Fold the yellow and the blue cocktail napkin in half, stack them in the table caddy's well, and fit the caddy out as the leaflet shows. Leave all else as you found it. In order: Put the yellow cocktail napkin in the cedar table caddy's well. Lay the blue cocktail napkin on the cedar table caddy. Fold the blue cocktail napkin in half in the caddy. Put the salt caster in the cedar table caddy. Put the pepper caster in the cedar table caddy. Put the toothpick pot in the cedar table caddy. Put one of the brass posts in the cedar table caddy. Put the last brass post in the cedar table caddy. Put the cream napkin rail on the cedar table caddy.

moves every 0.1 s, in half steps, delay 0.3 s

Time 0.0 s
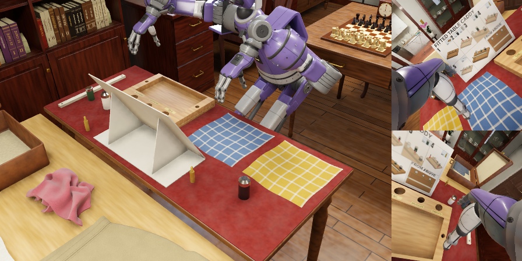C535 R442675653500600500418500443096t515488623i521606624m504606625r487607622e451657735 L524674553500600500582500557096t515512623i521394624m504394625r488393622e605670564

hold
B499501500
B498504501
B496509503
B494513505
B492517507
B491521508
B489525509
B487528510
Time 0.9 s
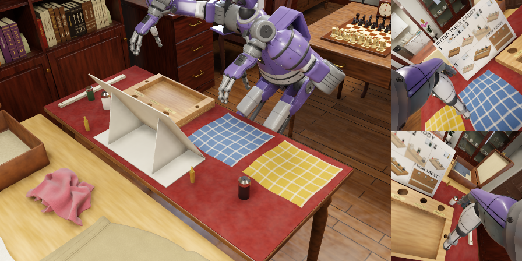C535 R446675649500600500418500443096t515488623i521606624m504606625r487607622e455657731 L530674550500600500582500557096t515512623i521394624m504394625r488393622e612670561

B485532511
B484534512
B483536513
B483537514
B483538514
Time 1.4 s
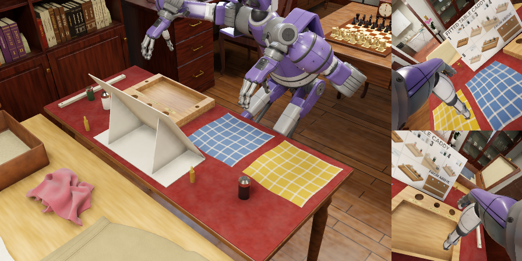C535 R461675637500600500420500440096t515488623i521606624m504606625r487607622e468657718 L548674541500600500580500560096t515512623i521394624m504394625r488393622e631670554

B482539514
B482540514
B482539514
B482537514
B482537513
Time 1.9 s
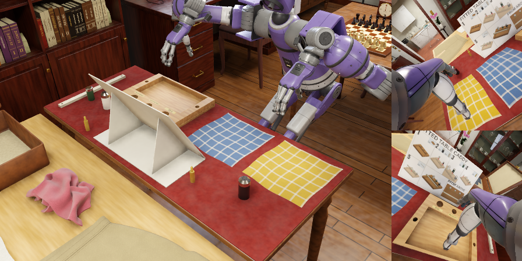C535 R483675620500600500423500436096t515488623i521606624m504606625r487607622e486657701 L575674529500600500577500564096t515512623i521394624m504394625r488393622e657670546

B484535513
B485533512
B486530511
B488527509
B489524509
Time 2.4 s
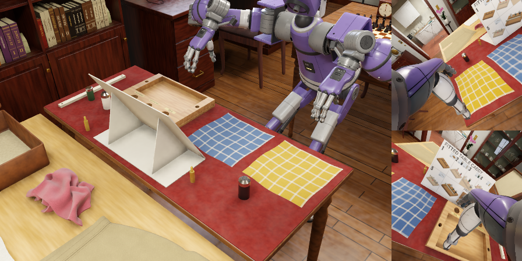C535 R505675605500600500427500432096t515488623i521606624m504606625r487607622e504657687 L601674519500600500573500568096t515512623i521394624m504394625r488393622e682670540

B491520508
B493516506
B495512504
B496508502
hold
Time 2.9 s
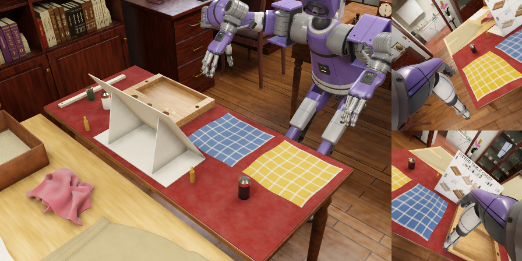C535 R520675596500600500429500430096t515488623i521606624m504606625r487607622e515657678 L619674512500600500571500570096t515512623i521394624m504394625r488393622e697670537

hold
hold
hold
hold
hold
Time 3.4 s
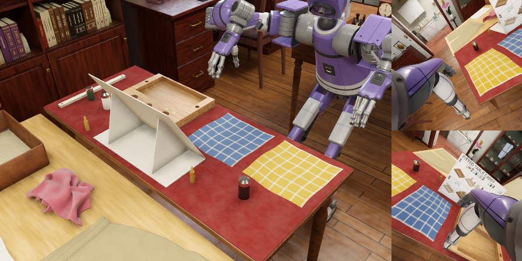C535 R523675594500600500429500429096t515488623i521606624m504606625r487607622e517657677 L622674511500600500571500571096t515512623i521394624m504394625r488393622e700670536

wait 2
Lr500502500
Li501500500m501500500r500520501
Li502500500r501552487
Li502500500m502500500r502562457
Lr502542447
